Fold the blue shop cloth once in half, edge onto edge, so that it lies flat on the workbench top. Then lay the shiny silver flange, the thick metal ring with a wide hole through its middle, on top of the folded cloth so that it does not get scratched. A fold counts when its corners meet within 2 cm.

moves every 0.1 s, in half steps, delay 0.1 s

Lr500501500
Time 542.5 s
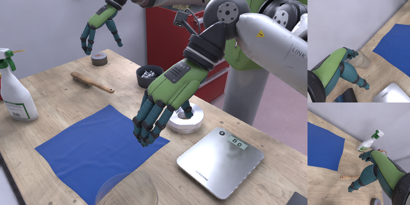C537 R457580440499600500413499450096t515488623i521606624m504606625r487607622l472604602e490561532 L507576338500600499586500551096t515512623i521394624m504394625r487393622l472396602e599563318

R493510490500498500500t500506501i500494501m500494500r500494500l500496502 L493508508500498500500t500494501i500506501m500506500r500506500l500504502e493494499
R485526474500494500500t500511501i500489501m500488500r500488500l500491504 L482520522500492500500t500489501i500511501m500512500r500512500l500509504e477498498
R475546459500488500500t500511501i500488501m500488500r500488500 L471536537500488500500t500489501i500512501m500512500r500512500e448532503
R470558448498484501500t500512500i500488500m500488500r500488500 L463546547500486500500t500488500i500512500m500512500r500512500
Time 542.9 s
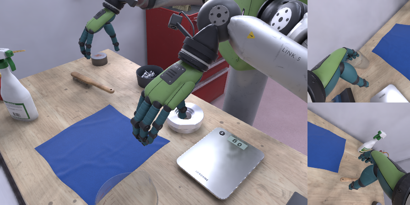C537 R455584436499600500415499447087t515496624i521597626m504598625r488598622l472598605e490562530 L504579341500600499584500554086t515504624i521403626m504402625r487402622l472402605e597563318

R466564441498484501500t500512500i500489500m500488500r500488500l501495503 L459554552498484501500t500488500i500511500m500512500r500512500l501505503
R464568435499482503500t500505500i500501500m500497500r500494500l501493503 L458560554498482501500t500498500i500499500m500501500r500505500l501506503
R464568431499482503500t500512500i500495500m500496500r500494500l500490503 L459568552499482503500t500487500i500505500m500504500r500506500l501510503
R463566434498482501500t500502500i500497500m500497500r500498500 L460574545498484501500t500497500i500503500m500503500r500502500
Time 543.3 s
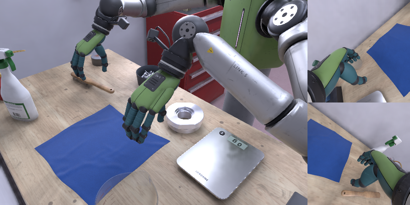C537 R447598423498600500423499437066t515507624i521589626m504588625r488586622l473591608e490569520 L496591352500600499577501564068t515494624i521411626m504412625r487413622l473408608e580578322

R464564435498484501500t500504500i500497500m500495500r500497500l500496500 L463582538500484500500t500496500i500503500r500504500l500505500
R468562440497484504500m500499500 L468584534500484500500t500501500m500501500
R474556448497486504500t501515499i500493500m500497500 L475578526498486501500t501485498i500507499m500503499
R479544457499488503500t499500500i500498500m500499500r500499500 L478564520499488503500t500499500i500502500m500502500
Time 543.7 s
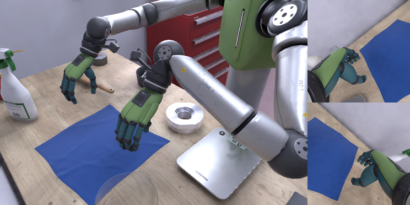C537 R440612410498600499431498427058t515512624i521586626m504584625r488584622l473585609e491573506 L488608360500600498568502573059t515489625i521414626m504415625r488417622l473415609e570590330

R486530471t500505500i500498500m500497500 L484542512501492502500t500494500i500503500m500503500
R494512487498498501500t500492500m500499500 L494518505t499508500i500499500m500501500
Rt500495500 Lt500505500
Rm500501500
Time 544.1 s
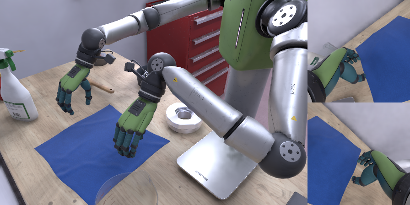C537 R438617405498600498434497425052t515515624i521582626m504582625r488583622l473585609e493575499 L485616363499600498565502576052t515485624i521418625m504418625r488417622l473415609e568596334

hold
R496512496 L497512495
R490530489 L492528488
R487546482e506500472 L487546482
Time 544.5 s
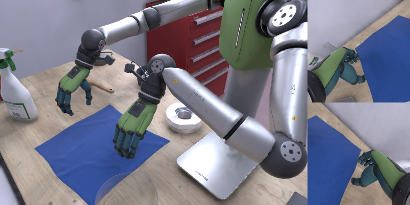C537 R437619404498600498434497425056t515511624i521582626m504583625r488583622l473585609e493576498 L485617362499600498565502576055t515488624i521418625m504418625r488417622l473415609e568596334

R486556480e506490468 L483558479
R487554482e506490468 L485556483
R488546486e508500471 L489550487
R494532492 L492536493
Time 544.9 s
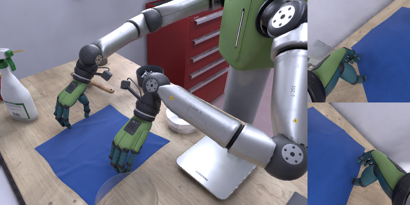C537 R434630400498600498434497425056t515511624i521582626m504583625r488583622l473585609e495575492 L482629358499600498565502576055t515488624i521418625m504418625r488417622l473415609e571598334

R499522498 L496522497
R500512500 L498512501
L501510502
hold
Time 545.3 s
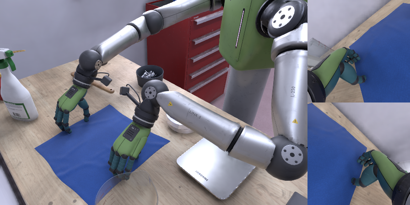C537 R434633400498600498434497425057t514511624i521582626m504583625r488583622l473585609e496576489 L481632357499600498565502576056t515489624i521418625m504418625r488417622l473415609e571599335

hold
Rt501504500i500497500m500497500r500497500l500496500 Lt501496500i500503500m500503500r500503500l500504500
Rt501505500i500496500m500495500r500495500l500494500 Lt501495500i500505500m500505500r500505500l500506500
R501512502i500496500m500495500r500495500l500494500 L502508499i500505500r500505500l500506500
Rt501505500i500495500m500495500r500495500l500494500 Lt501495500i500505500m500504500r500505500l500506500
Rt501505500i500495500m500495500r500495500l500494500 Lt500495500i500505500m500504500r500505500l500506500
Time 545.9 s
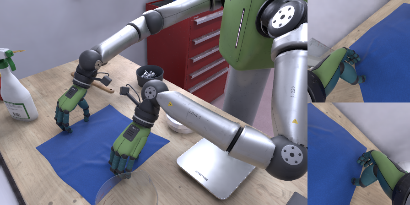C537 R434633400498600498434497425052t514512624i521579626m504579625r488579622l473580609e496576488 L481632358499600499565502576050t515488624i521422625m504422625r488421622l473421609e571599335

Rt501505500i500494499m500495500r500495500l500494500 Li500505500m500504500r500505500l500506500
Rt501501500i500494499m500495500r500495500l500494500 L502510499t500495500i500505500m500504500r500505500l500505500
Ri500494500m500495500r500495500l500495500 Lt500495500i500505500m500504500r500505500l500505500
Rm500495500r500495500l500495500 Lt500494500i500505500m500504500r500505500l500505500
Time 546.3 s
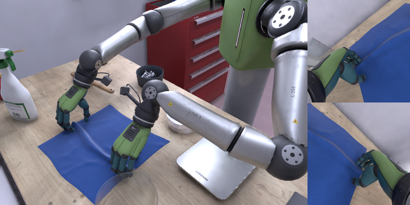C537 R434633400498600498434497425046t514512624i521573625m504573625r488573622l473572609e496576489 L481632358499600499565502576044t515486624i521428625m504427625r488427622l473428609e572599335

Ri500496500m500495500r500495500l500495500 Li500505500m500504500r500505500l500505500
Ri500495500m500495500r500495500l500495500 Lt500494500i500505500m500504500r500505500l500505500
Ri500494500m500495500r500495500l500495500 Lt500494500i500505500m500504500r500505500l500505500
Rm500495500r500495500l500495500 Lt500494500i500505500m500504500r500505500l500505500
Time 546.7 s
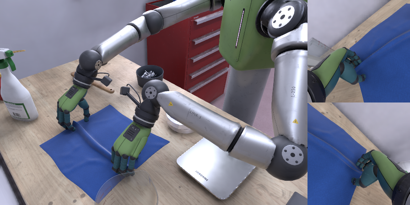C537 R434633400498600498434497425041t514512624i521567625m504567625r488567622l472566609e496576488 L481632358499600499565502576037t515485624i521433625m504431625r488433622l472434609e572599335

Ri500495500m500495500r500495500l500495500 Lt500493500i500505500m500504500r500505500l500505500
Ri500494500m500495500r500495500l500495500 Li500505500m500504501r500505500l500505500
Ri500494500m500495500r500495500l500495500 Lt501493500i500506500m500504501r500505500l500505500
R498514501i500494500m500495500r500494500l500495500 Lt501492500i500506500m500504500r500505500l500505500
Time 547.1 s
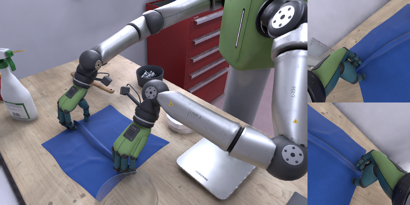C537 R434633399498600498434497425035t514511624i521561626m504561625r488561622l472560609e496576489 L481632358499600499565502576030t514482624i521439626m504436625r488440622l472440609e572599335

Ri500494499m500495500r500494500l500495500 Lt500492500i500506500m500505500r500505500l500505500
Ri500494500m500495500r500494500l500495500 Lt500492500i500506500m500505500r500505500l500505500
Ri500494500m500495500r500494500l500495500 Lt500491500i500507500m500505500r500505500l500505500
Ri500495500m500496500r500494500l500495500 Lt500491500i500507499m500505500r500506500l501505500
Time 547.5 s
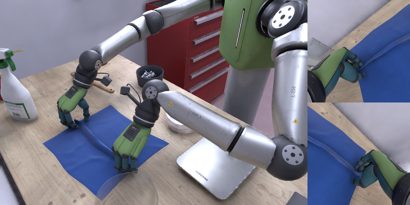C537 R434633399498600498434497425029t514511624i521554625m504555625r488554622l472554609e496576488 L481632358499600499565502576019t515478625i521445626m504442625r488446622l472446609e572599335

Ri500494498m500495500r500495500 Lt500490499i500507498m500505500r500506500
Rm500496500 Lt500495499m500505500
Ri500498499m500496500 Lm500505500l500501500
Rt501511500i500501500m500501500 Lm500505500
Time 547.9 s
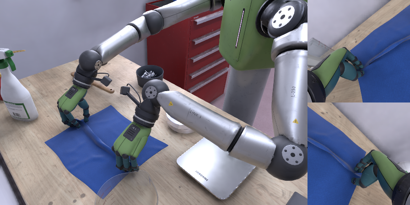C537 R434633399498600498434497425022t514511624i521547624m504549625r488547622l472549609e496576488 L481632358499600499565502576005t515471625i521453625m504448625r487452622l473451609e572599335

Rt501517499i500498500m500500499 Lt501493499m500500499
Rt502523497i499495498m500499499 Lt501487498i499502499m500500499
Rt502522497i499493498m500497499 Lt502482496i499505498m500501499
Rt502516497i499494497m500496499 Li499506498m500502499
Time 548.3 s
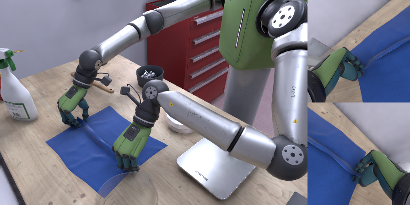C537 R434633400498600499434498425010t514522624i521545624m504548624r488547622l472549609e496576488 L481632358499600499565502576001t515468624i521453624m504451624r488453622l472451609e572599335

Rt501510499m500496500 Lt502485496i499507497m500503499
Rt501510498i500496498 Li499508497
Lt502484495m500503499
R499512503t501510498 Li500508497
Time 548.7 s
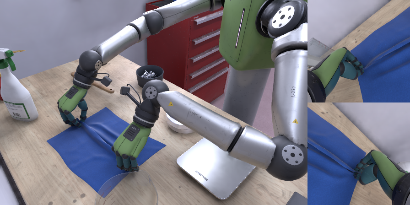C537 R434633399498600498434497425000t515531623i520544623m504544624r488547622l472549609e496576488 L481632358498600498565502576000t515467624i520453625m504451625r488453622l472451609e572599335

hold
hold
R498500501 L502498499m500504498
R498486501e493484508 L502484499
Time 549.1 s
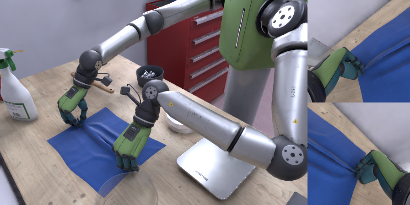C537 R434633400498600498434497425000t515531623i521545623m504544624r488547622l472549609e496576489 L481632358498600498565502576000t515466624i522453625m504452625r488453622l472451609e572599335

R500468500e488470512 L500466500
R503456501t501509498e488468512 L498456501
R502458499 L497460499
R500468500 L497468499
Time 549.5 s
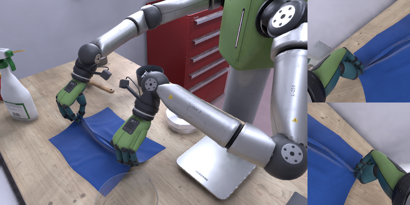C537 R434626399497600498434497425000t516532623i521545624m504544624r488547622l472549609e494571490 L481625358499600498565502576000t515466624i522453625m504453624r488453622l472451609e570598334

R500480500t501509497 L500482500e493488495
hold
hold
hold
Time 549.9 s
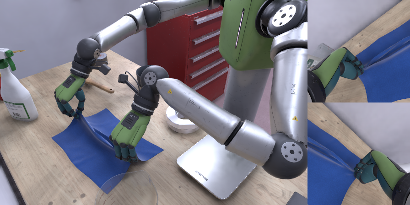C537 R434623399498600498434497425000t516532623i521545624m504544624r488547622l472549609e493569491 L481622358499600498565502576000t515466624i522453625m504453624r488453622l472451609e569596333

R494478492497500504500 L493476490496500502500
R487452482494500505500 L483450479494500505500
R480428478490500507500 L477426471491500509500
R478418478489500510500e497462490 L472416467489500510500
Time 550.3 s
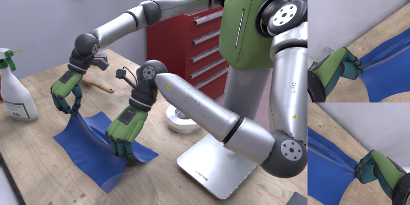C537 R432616397495600495434493425000t516532623i521545624m504544624r488547622l472549609e493567490 L478615355496600495565506576000t515466624i522453625m504453624r488453622l472451609e567594333

R477414476487500511500e498448487 L470414466487500511500
R478416473489500510500e501450484 L469418469487500509500
R482428478491500509500e502464486 L474430475488500508500
R488448484492500506500e501478493 L482450482492500506500
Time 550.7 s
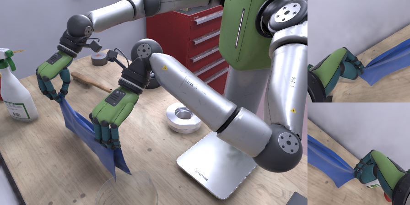C537 R427598391488598487435482426000t516532623i521545624m504544624r488547622l472549609e493558487 L472597347489598486564518575000t515466624i522453625m504453624r488453622l472451609e562588332

R497476495494500505500 L494476492496500504500
R507500505 L504500503
R516526519500500500500 L516526519
R524542531503500496500 L525542532502500499500
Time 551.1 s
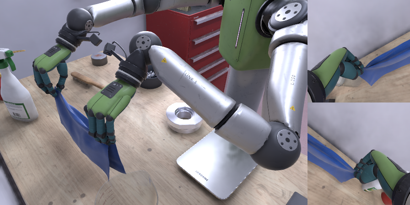C537 R427594391485597484436477427000t516532623i521545624m504544624r488547622l472549609e492555488 L471593346487598483563521574000t515466624i522453625m504453624r488453622l472451609e560586331

R534552541504500496500 L536552545504500496500
R540554549506500495500e489532563 L545554554506500495500
R545554554508500494500e492530564 L548554557508500494500
R544554552507500492500e494524561 L547552555507500492500
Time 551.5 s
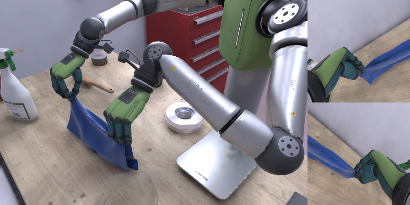C537 R435605400488598487435482426000t516532623i521545624m504544624r488547622l472549609e490560501 L480604357489598487564517575000t515466624i522453625m504453624r488453622l472451609e564591332

R542556548507500492500 L546552553507500492500
R540556545509500491500 L542552548507500492500
R537554542509500491500 L542556548509500491500e515522508
R532554538509498491500 L541554547510500493500
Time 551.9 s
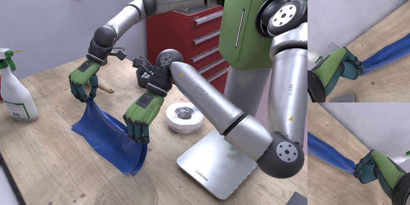C537 R444617411493600493434490425000t516532623i521545624m504544624r488547622l472549609e489566512 L489616368494600492565510576000t515466624i522453625m504453624r488453622l472451609e567597334

R527546531508498494500 L534546537508500494500
R521536525506500495500 L527536527506500495500
R512520514 L514520515504500496500
hold
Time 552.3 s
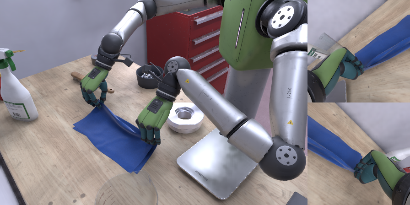C537 R449626418497600498434497425000t516532623i521545624m504544624r488547622l472549609e490570518 L496625376498600498565503576000t515466624i522453625m504453624r488453622l472451609e571601336

R500502500
hold
L501500502
R503504501 L504506504
R506510504 L510512511
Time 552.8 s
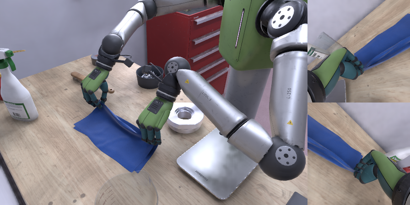C537 R450627418498600498434497425000t516532623i521545624m504544624r488547622l472549609e490570518 L497625376499600498565502576000t515466624i522453625m504453624r488453622l472451609e571602337

R506516508 L515516517
R507518510 L516518519
R508516507 L515518517
R507512505 L513514513
